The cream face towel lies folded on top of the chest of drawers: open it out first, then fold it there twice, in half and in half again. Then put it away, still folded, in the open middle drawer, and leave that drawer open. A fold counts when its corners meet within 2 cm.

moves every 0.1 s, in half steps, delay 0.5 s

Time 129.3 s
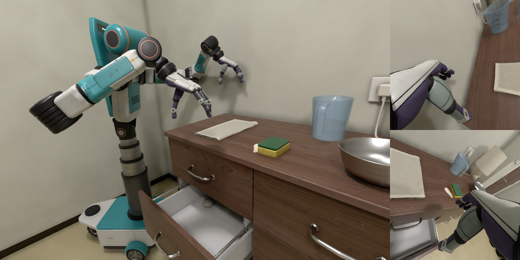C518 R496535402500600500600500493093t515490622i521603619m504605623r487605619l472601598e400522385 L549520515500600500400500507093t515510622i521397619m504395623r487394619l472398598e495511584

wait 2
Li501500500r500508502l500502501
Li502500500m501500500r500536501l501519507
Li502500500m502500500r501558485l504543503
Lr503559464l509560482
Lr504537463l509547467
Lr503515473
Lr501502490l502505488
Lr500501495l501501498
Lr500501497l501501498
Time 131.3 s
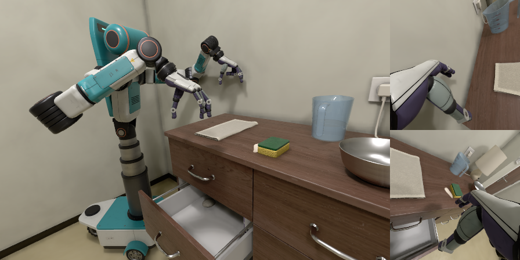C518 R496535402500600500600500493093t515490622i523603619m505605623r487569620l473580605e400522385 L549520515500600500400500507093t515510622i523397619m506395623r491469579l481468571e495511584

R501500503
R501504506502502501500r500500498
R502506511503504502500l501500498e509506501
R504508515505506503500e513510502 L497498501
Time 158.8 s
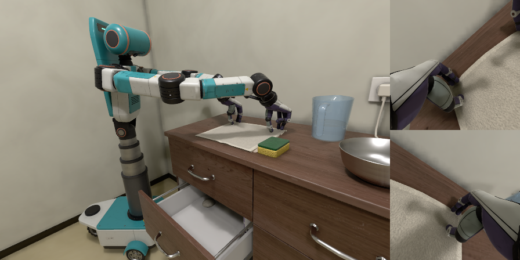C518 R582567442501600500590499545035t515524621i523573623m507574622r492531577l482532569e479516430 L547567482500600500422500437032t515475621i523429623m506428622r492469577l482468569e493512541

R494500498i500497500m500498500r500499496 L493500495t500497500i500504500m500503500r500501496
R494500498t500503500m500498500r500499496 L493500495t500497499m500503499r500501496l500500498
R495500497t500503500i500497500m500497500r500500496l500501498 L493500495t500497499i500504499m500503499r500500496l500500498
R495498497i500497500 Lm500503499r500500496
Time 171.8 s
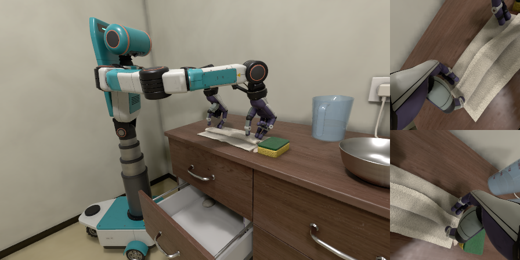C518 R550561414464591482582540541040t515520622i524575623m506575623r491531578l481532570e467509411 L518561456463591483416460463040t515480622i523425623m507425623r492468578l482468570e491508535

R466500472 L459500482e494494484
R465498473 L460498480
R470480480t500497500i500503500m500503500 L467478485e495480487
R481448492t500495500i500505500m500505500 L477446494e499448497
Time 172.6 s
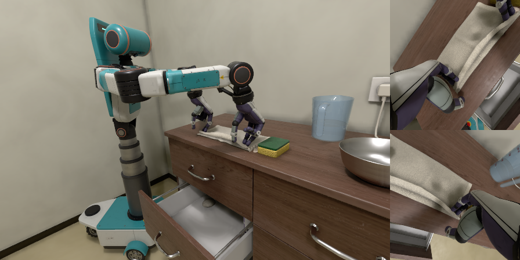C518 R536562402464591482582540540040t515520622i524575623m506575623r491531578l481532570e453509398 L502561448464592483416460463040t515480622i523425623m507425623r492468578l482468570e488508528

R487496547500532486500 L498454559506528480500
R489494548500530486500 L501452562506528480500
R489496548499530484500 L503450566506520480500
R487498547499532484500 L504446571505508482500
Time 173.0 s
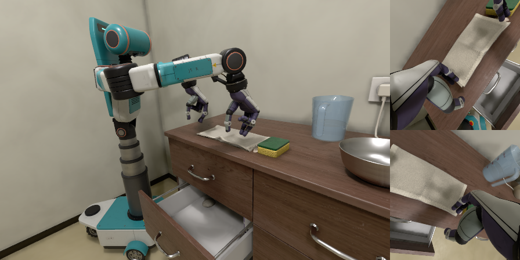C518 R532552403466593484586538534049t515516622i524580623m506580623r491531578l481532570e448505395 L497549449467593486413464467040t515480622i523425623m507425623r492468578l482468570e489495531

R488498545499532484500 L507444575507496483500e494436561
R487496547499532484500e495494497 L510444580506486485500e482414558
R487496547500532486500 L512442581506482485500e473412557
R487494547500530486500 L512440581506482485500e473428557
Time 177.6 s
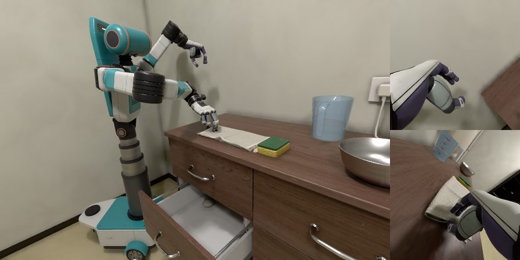C518 R515566456512598485561481423021t516533619i523568622m506569621r492529572l483531563e463512407 L511493528522597513417526451040t515480622i523425623m507425623r492468578l482468570e467441590

R503498495i499497500m500497500
R503500495t500504499i499496500m500497500r500501497
R502500494t500504499m500496500
R501500496t500505498i500496499m500496499
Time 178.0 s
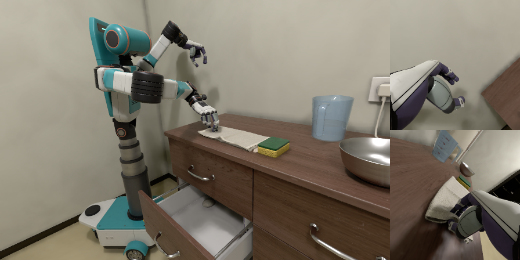C518 R516566454512598485561481423012t516537619i523564622m506565621r492528567l483530559e462512406 L510493528522597513417526451040t515480622i523425623m507425623r492468578l482468570e467441590

Rt501506498i500495499m500496499
hold
hold
Rt501507498i499495499m499496499
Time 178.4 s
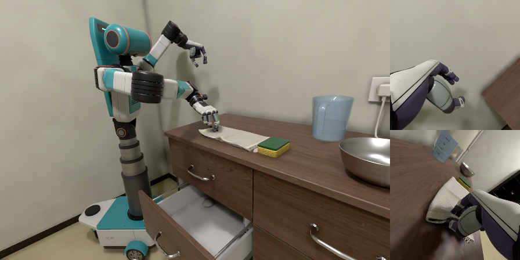C518 R517566454512598485561481423006t516540619i523561622m506562621r492528565l484531557e462511406 L510493528522597513417526451040t515480622i523425623m507425623r492468578l482468570e467441590

R499492497
R502482497m500496499
R503470495i500495499m500496499
R504462491t501507498
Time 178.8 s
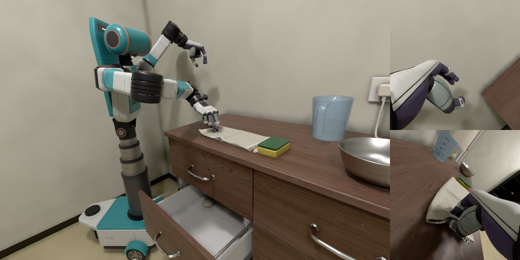C518 R517566453512598485561481423003t516541619i523559622m506559621r493529564l484531556e462511406 L510493528522597513417526451040t515480622i523425623m507425623r492468578l482468570e467441590

R507468490t501508498i500494499
R506486495m500495498 L501500498
R502496497t501509497i499494498 L501500498
Rm500494498
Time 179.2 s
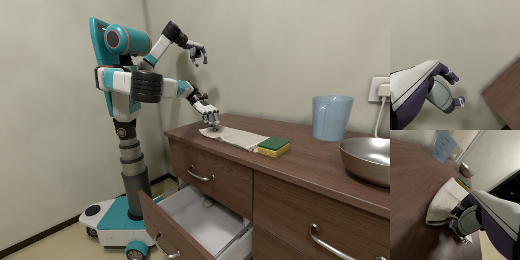C518 R517565453512598486561481423002t516541619i523559622m506558621r493529564l484531556e461511405 L511493528522597513417526451040t515480622i523425623m507425623r492468578l482468570e467441590

hold
hold
R500494500
R512470486e495478494
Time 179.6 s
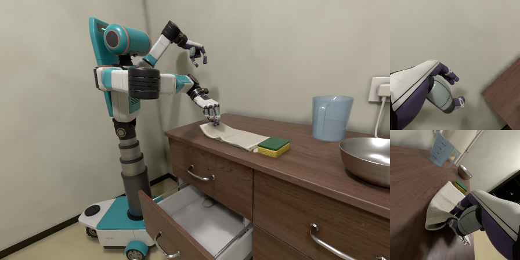C518 R518559451512598486561481423002t516541620i524558622m506558622r493529564l484531556e460508404 L510493528522597513417526451040t515480622i523425623m507425623r492468578l482468570e467441590

R525446471e487466487
R532438461e482468483
R534444458e483474486
R540456450
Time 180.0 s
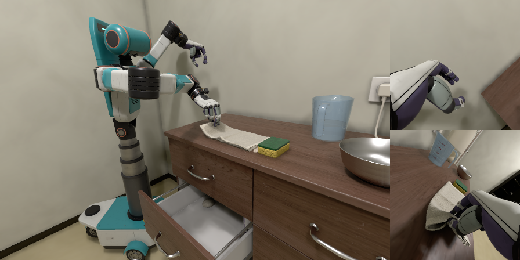C518 R519559451512598485561481423001t516541620i524558622m507558622r493529564l484531556e460508404 L511493527522597513417526451040t515480622i523425623m507425623r492468578l482468570e467441590

R546472444500498500500
R549494439
R549512439500500500500
R543530445
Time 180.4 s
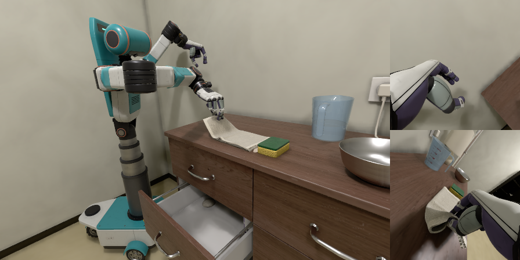C518 R523549446512598486561481423001t516541620i524558622m507558622r493529564l484531556e458503402 L510493528522597513417526451040t515480622i523425623m507425623r492468578l482468570e467441590

R540544450
R536554454e500516500
R533558459500500500500e503516502
R528548466e505516503
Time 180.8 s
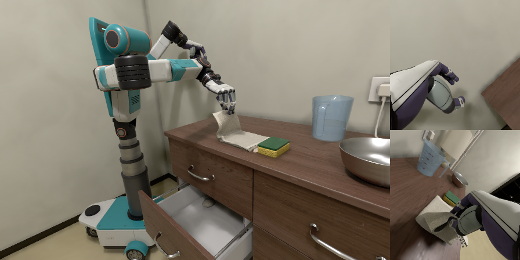C518 R532543435511598486562482423001t516541620i524558622m507558622r493529564l484531556e455500399 L510493528522597513417526451040t515480622i523425623m507425623r492468578l482468570e467441590

R519536472
R510518485
R504506498
hold
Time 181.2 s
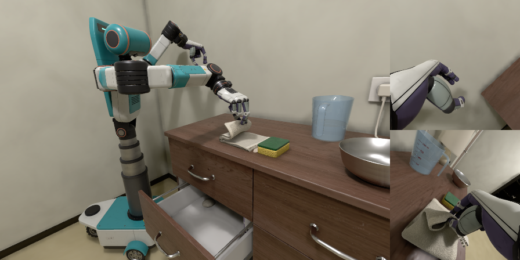C518 R541551423511598486562482423001t516541620i524558622m507558622r493529564l484531556e454503399 L510493528522597513417526451040t515480622i523425623m507425623r492468578l482468570e467441590

R501498503
hold
hold
hold
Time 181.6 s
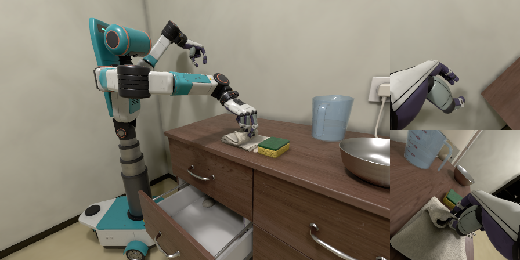C518 R547561415510598486562483423001t516541620i524558622m507558622r493529564l484531556e455506400 L510493527522597513417526451040t515480622i523425623m507425623r492468578l482468570e467442590

R497500498
Rt501508497m499495498r499500499
Rt500500499i499500500m500501499r499500503l500501504
R499498502t500489501i500509501m500510500r499501506l500499508
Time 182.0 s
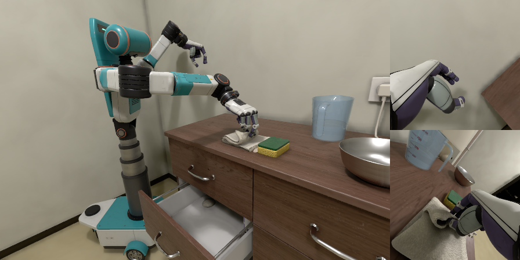C518 R547561416511598486562482423001t516541620i524558622m507558622r493529564l484531556e455506400 L510493528522597513417526451040t515480622i523425623m507425623r492468578l482468570e467442590

Rt499482502i500514501m500514501r499502512l499501509
Rt499483502i500512501m500512501l500500506
Rr500502506l500500503
Rt500495500m500502500l500501506
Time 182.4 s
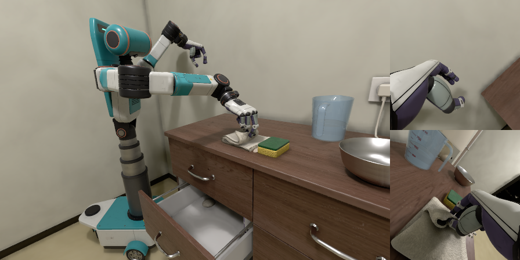C518 R547561416511598486562482423001t516541620i524558622m506558622r492529564l483531557e455506400 L510493528522597513417526451040t515480622i523425623m507425623r492468578l482468570e467442590

Rt500499500
R506498499499496497500
R524496497496488495500t500497500i500504500m500504500 L497498501
R542496495493480493500t500493500i500508500m500507500
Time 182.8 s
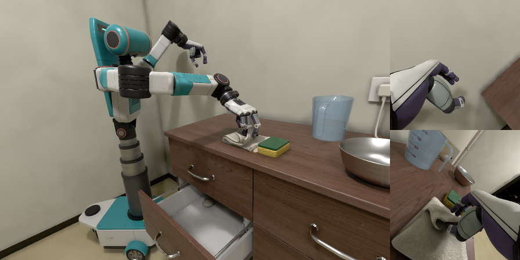C518 R547561416511598486562482423032t515525622i524571623m506571623r491531576l483531566e455506400 L510493528522597513417526451040t515480622i523425623m507425623r492468578l482468570e467442590

R549496495492476490500t500491500i500509500m500509500
R548496494491476489500
R548494494491476489500i500503500
R547494496492474487500e502498504
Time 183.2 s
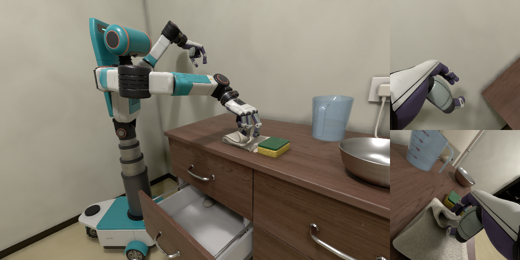C518 R548560416512598486563481425035t515522622i523572623m506573623r492532578l482532570e455506400 L510493528522597513417526451040t515480622i523425623m507425623r492468578l482468570e467442590

R547490496492474487500
R536480501492478490500
R510456507496492495500
R478438514499506497500
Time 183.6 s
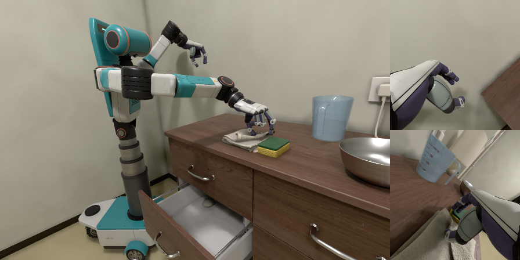C518 R559560414522596482574472439053t514514622i523581623m506582623r492532578l482532570e457508401 L510493527522597513417526451040t515480622i523425623m507425623r492468578l482468570e467442590

R441460530500520500500
R416494541502528501500e486492488
R409506544503530502500e490496490
R406506545502532504500e498502499
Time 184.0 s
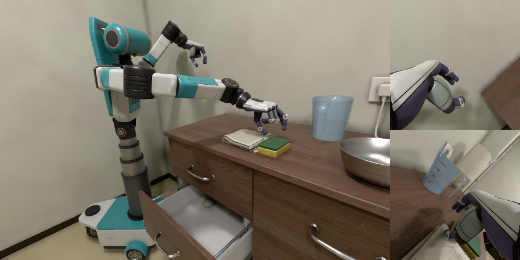C518 R568558414531593481581464453054t514513622i524582623m506582623r492532578l482532570e458507402 L510493528522597513417526451040t515480622i523425623m507425623r492468578l482468570e467441590

R403506545502532504500e503500502
R417506540501528503500
R454506522501516503500
R485502507501506503500
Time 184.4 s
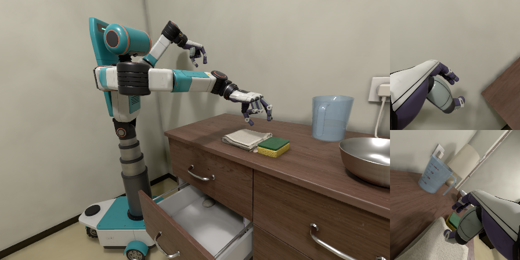C518 R555550421529593477572463442054t514513622i524582623m506582623r492532578l482532570e455504400 L510493528522597513417526451040t515480622i523425623m507425623r492468578l482468570e467441590

hold
hold
R503536499500504500500
R506568499500508500500
